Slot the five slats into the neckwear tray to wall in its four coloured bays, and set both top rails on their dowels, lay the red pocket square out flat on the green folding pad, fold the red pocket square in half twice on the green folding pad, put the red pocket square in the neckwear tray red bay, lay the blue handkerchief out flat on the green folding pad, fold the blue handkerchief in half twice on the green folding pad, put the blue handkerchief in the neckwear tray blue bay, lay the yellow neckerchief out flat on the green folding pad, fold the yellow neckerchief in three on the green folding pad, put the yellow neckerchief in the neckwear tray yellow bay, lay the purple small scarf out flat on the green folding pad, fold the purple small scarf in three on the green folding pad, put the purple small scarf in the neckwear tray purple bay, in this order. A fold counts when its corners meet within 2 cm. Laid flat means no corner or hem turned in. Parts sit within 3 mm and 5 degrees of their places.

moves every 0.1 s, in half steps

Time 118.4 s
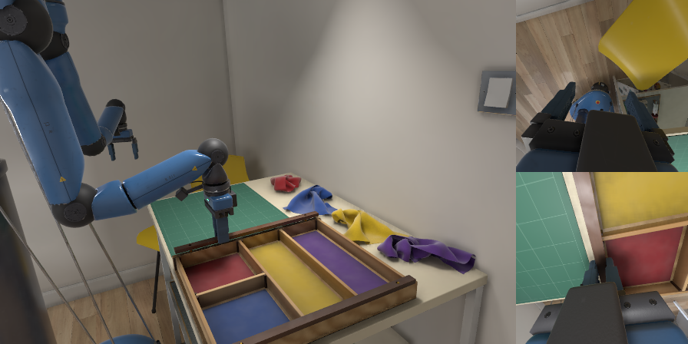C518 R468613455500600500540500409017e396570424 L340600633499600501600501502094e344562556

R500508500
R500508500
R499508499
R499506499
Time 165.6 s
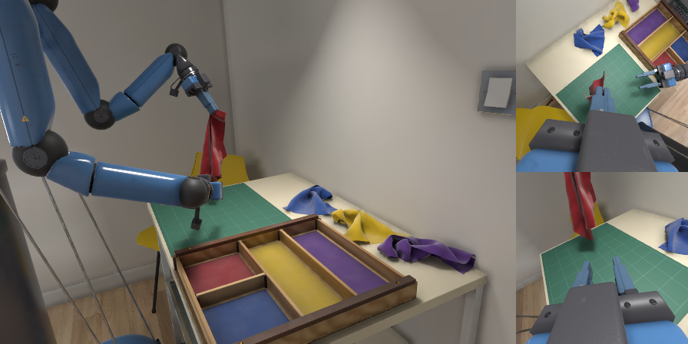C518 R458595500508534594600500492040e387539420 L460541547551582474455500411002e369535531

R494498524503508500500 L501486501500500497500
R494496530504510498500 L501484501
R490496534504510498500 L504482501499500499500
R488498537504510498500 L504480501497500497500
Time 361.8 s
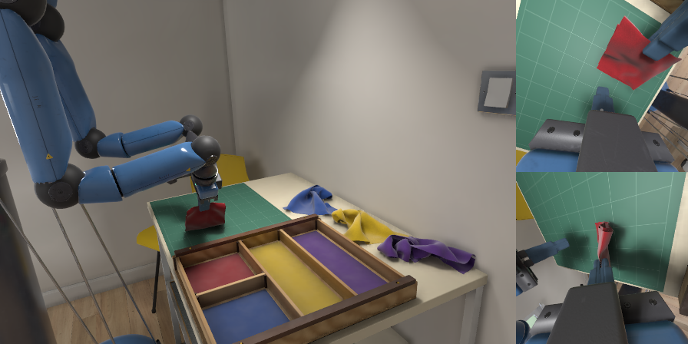C518 R452602486482585549535552422002e391558422 L452605513516596478424498435000e363556521

R501472484494500495500 L517478537506472505500
R499474483494502495500 L516480539505472507500
R500476479493502496500 L517480537505472507500
R502478477494500497500 L517482535506472505500
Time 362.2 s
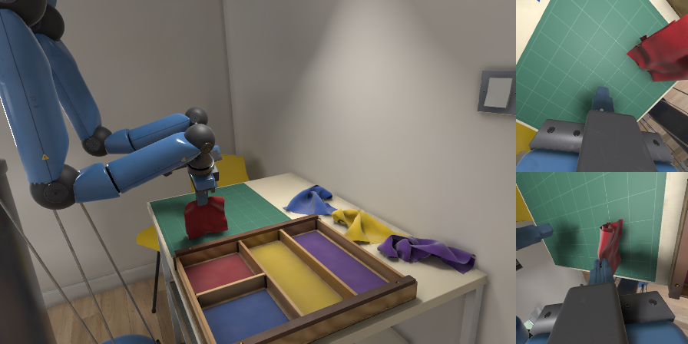C518 R452596482485588545536547419002e390558421 L456600522515598486440497420000e368555522

R503478476496500496500 L521484530504470504500
R503480473495500493500 L524488527504470504500
R503482473494500495500 L529492524503472503500
R501482472496500496500 L532494521501470501500
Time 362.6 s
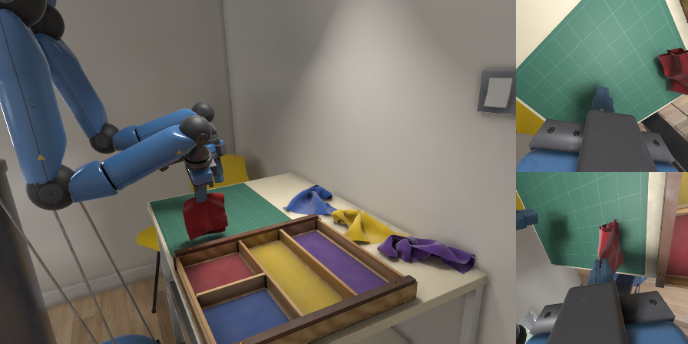C518 R453592476489590542538543418002e388558420 L461598528515599492460498409000e374553523

R501482472496502496500 L533492520501470501500
R503484470494502495500 L533492520503470500500
R504484471496500496500 L533494520503470500500
R504486471497500497500 L532494518501472501500
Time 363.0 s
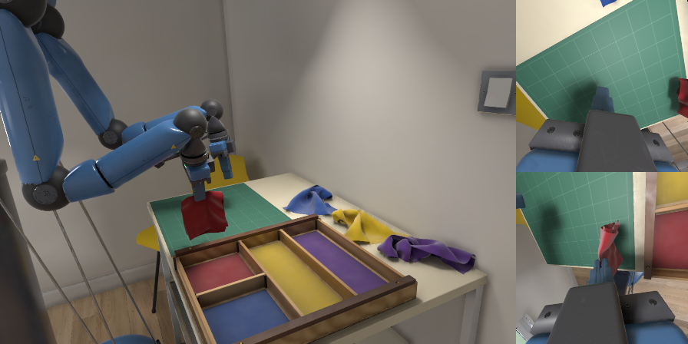C518 R453588470492592539538539416002e386558420 L469596532515599497482499402000e381550524

R504490469497500497500 L532494521501470501500
R504494469 L532494521501470501500
R504498469497500500500 L532494518503470500500
R504500469 L532494518503472500500
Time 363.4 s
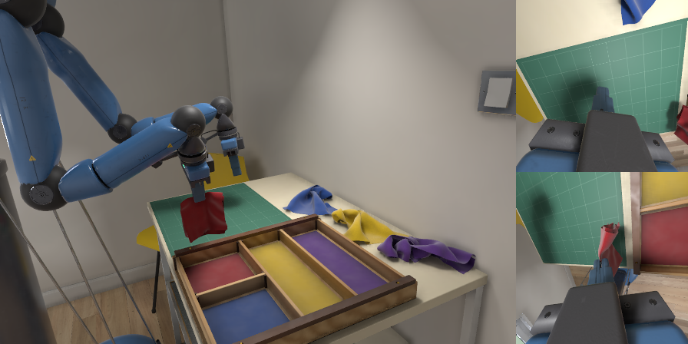C518 R454586464493592538539537416002e385558420 L475595536515599501502500400000e389547525

R504500471499500501500 L528496517501474501500
R503500476499500504500 L522496515501478501500
R503500481 L517496510501484501500
R504500487 L513496506500488500500
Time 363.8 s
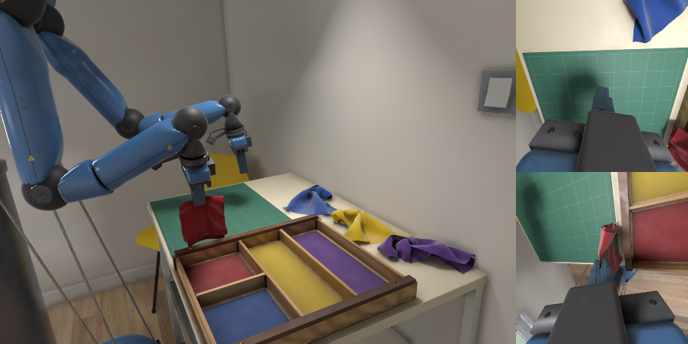C518 R455587457491593537538537415002e386558420 L481594540513599505522502402000e395543526

R501500493
hold
hold
hold
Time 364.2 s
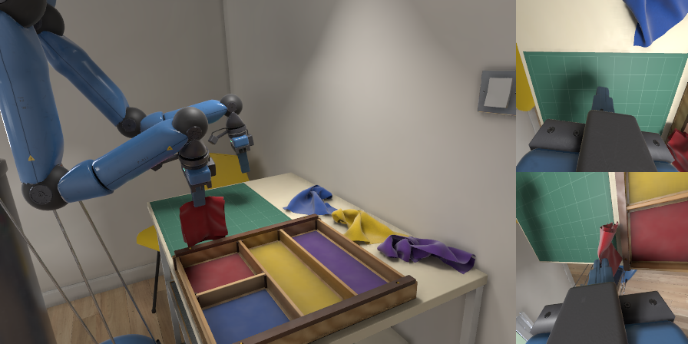C518 R455587456491593537538537415002e386558421 L482594540513599505524502403000e396543527

L500500500
hold
hold
hold
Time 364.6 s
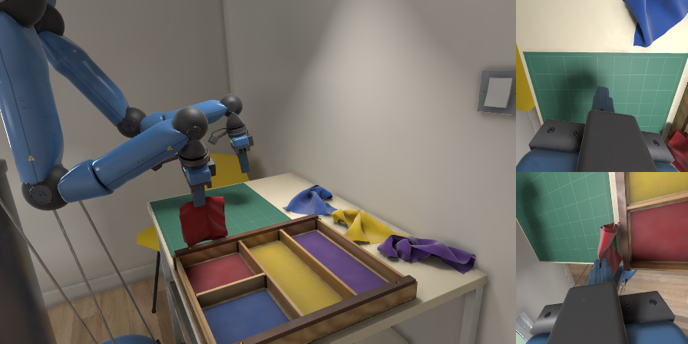C518 R455587457491593537538537415002e386558421 L482594540513599505524502403000e395543527

hold
hold
hold
R503504497
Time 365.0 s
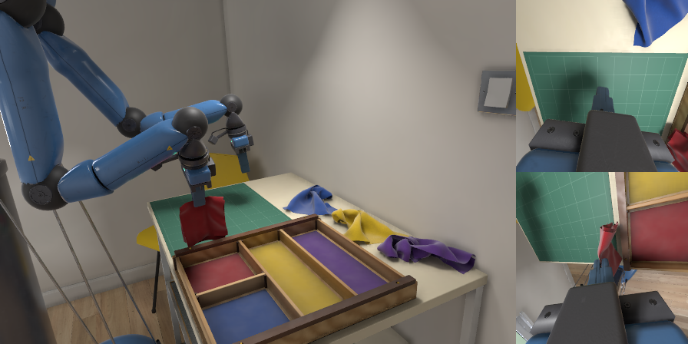C518 R455587456491593537538537415002e386558421 L482594540513599505524502403000e395543527

R505510491500500497500
R508514485500500494500
R509516481
R510514474500500497500
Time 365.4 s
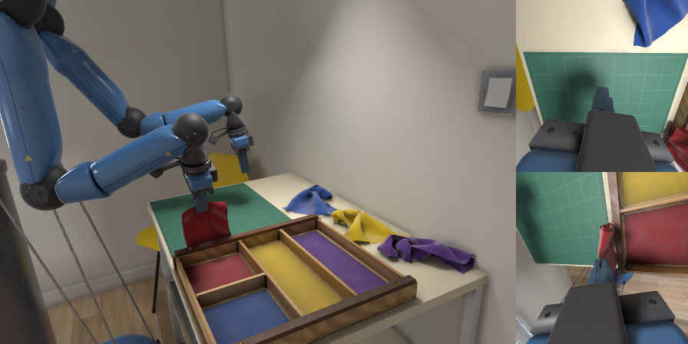C518 R457590453493593537539536415002e385558421 L482594540513599505524502403000e395543527

R513512471
R513512471501500499500
R514512470
R513512468
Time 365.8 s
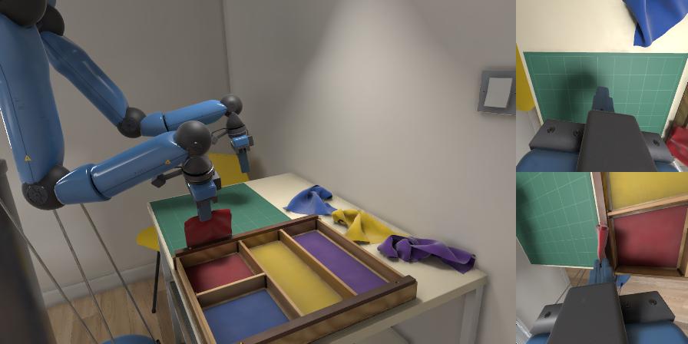C518 R460593446494592538539537416002e386558421 L482594540513599505524502403000e395543527

R511510470501500499500
R513510471
R514512470
R513514471
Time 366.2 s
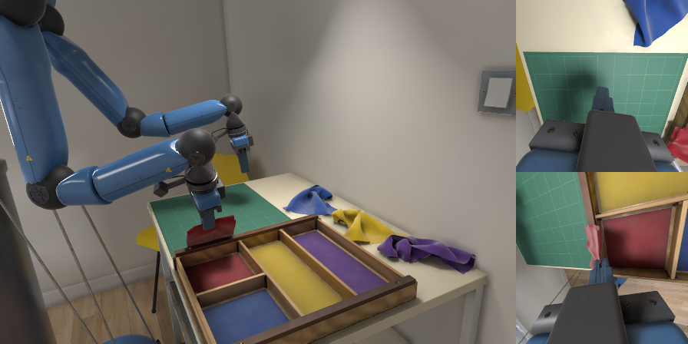C518 R463595440495592539540537416002e388558421 L482594540513599505524502403000e395543527

R511518473499500501500
R513520474
R513520474497500503500
R510522474
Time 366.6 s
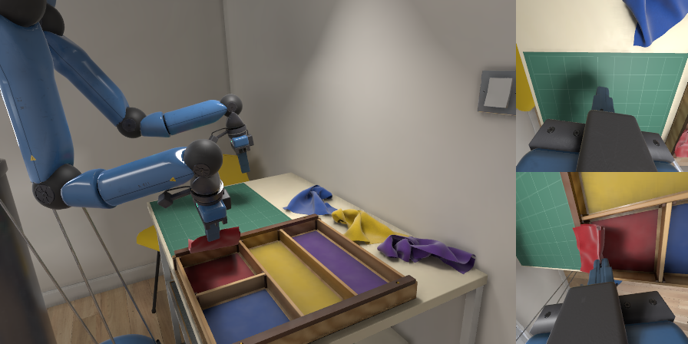C518 R465599434493592538539537416002e391558421 L482594540513599505524502403000e395543527

R509522476
R510520474499500501500
R512522475497500503500
R510524477496500502500
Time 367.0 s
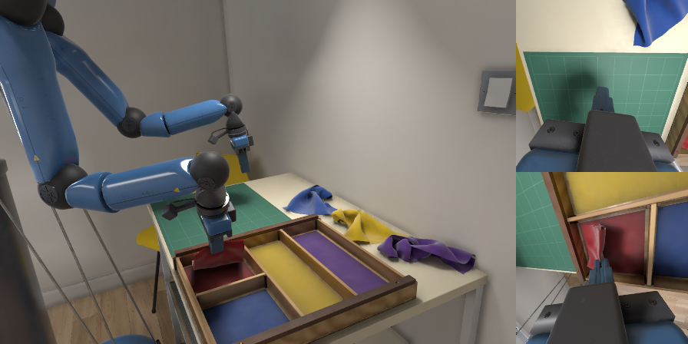C518 R468604429492593537539537416002e394558421 L482594540513599505524502403000e395543527

R509524478496500502500
R508526480496498502500
R509528481494498503500
R509530481494500503500
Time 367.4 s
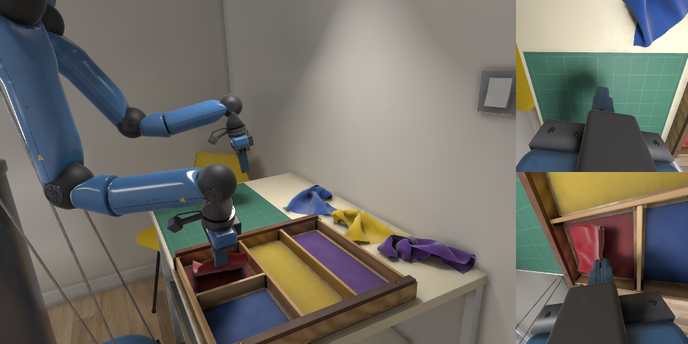C518 R470611424490593534539535415002e397557420 L482594540513599505524502403000e395543527

R508530483494500503500
R506530484496500502500
R506530487496500502500
R504528490494500500500
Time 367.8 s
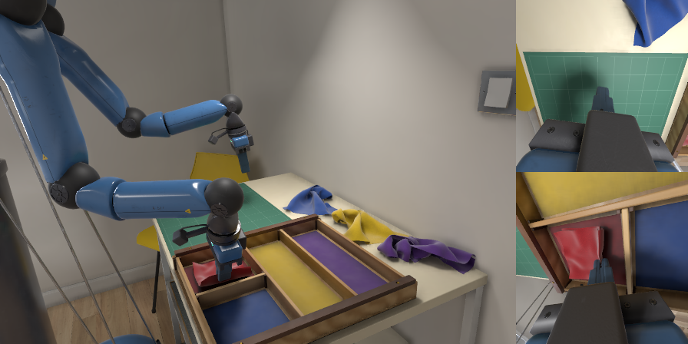C518 R471618421487594531538533414002e401557419 L482594540513599505524502403000e395543527

R503522494
R501518496496500499500
R500512497
R500508500
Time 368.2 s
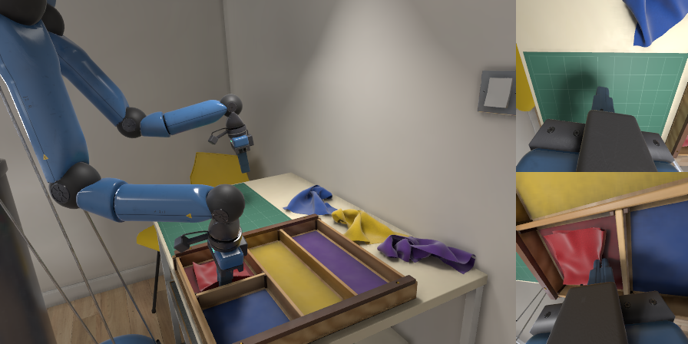C518 R472622420488595528538531413002e401557419 L482594540513599505524502403000e395543527

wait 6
R499500501500500500514
R499500501500498500508
hold
R500500500500500500500
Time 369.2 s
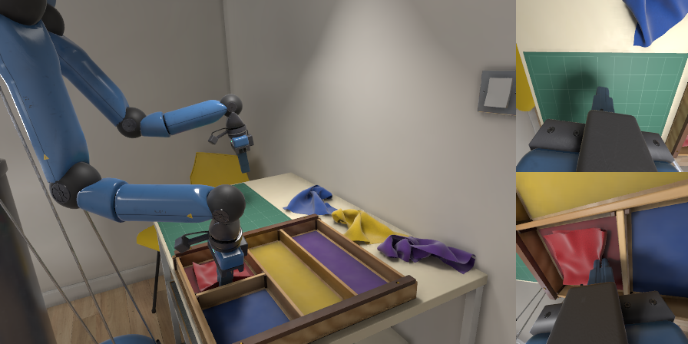C518 R472622420488595528539531413004e401557419 L482594540513599505524502403000e395543527

hold
hold
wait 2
R500494497
R501488496
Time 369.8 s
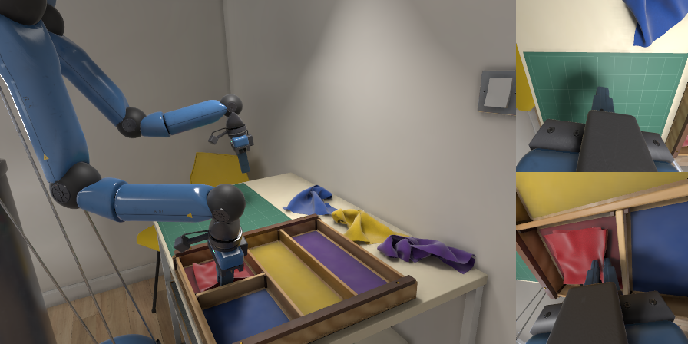C518 R472621419488595528539531413010e401557419 L482594540513599505524502403000e395543527

R503484494
R503478494
R503474494499500499500
R501472496496502499500
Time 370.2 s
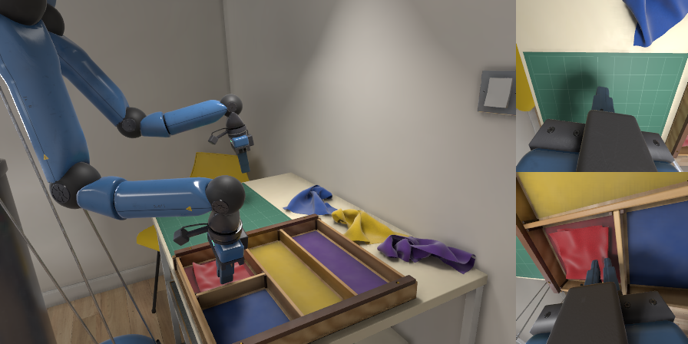C518 R472617418488595528539530413010e401557419 L482594540513599505524502403000e395543527

R496472504491502498500
R494472516487500494500
R491474524481500491500
R487478535478500491500
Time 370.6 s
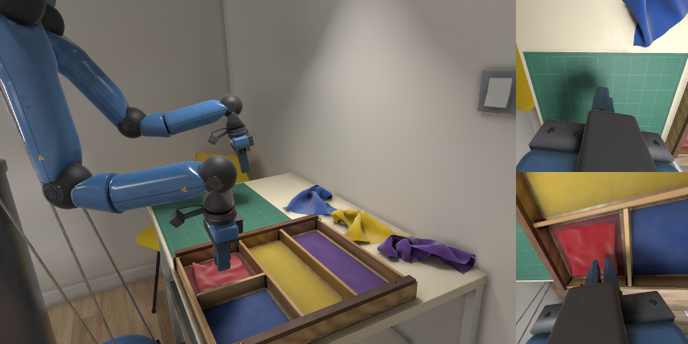C518 R471610422494599516539517410010e396557421 L482594540513599505524502403000e395543527

R484482542478500491500
R482488543481500491500
R482496540487500494500
R483500536491500498500
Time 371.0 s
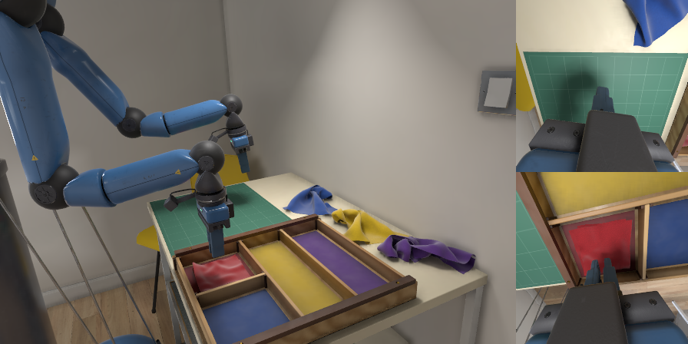C518 R467608431499600503540503408010e389558421 L482594540513599505524502403000e395543527

R489500527494500497500
R492500520497500497500
R496500510499500499500
hold
